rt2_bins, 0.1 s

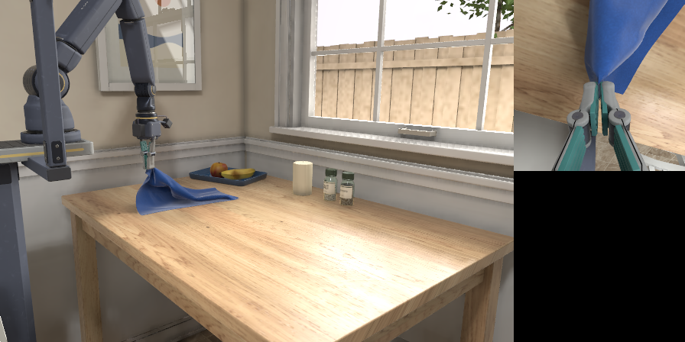R 403 95 135, 0 0 -100, 40 -92 0, 2. Camera -161 -1115 381, 62 76 -20, 77 -63 0

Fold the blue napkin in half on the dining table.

0 126 120 132 128 128 121 255
